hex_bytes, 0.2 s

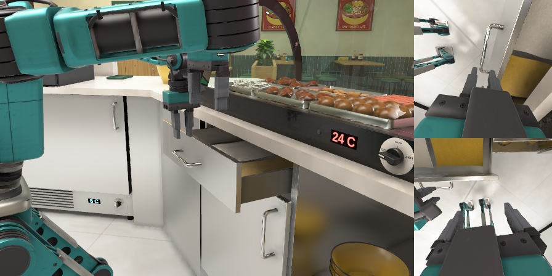R 1 131 791, 0 100 0, 57 0 -82, 94. L -68 249 956, 3 100 2, 90 -3 44, 28. Camera 1053, 0 27 96, 100 0 0

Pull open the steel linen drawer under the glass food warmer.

8008008008008008000007FF7F691D800800800B50
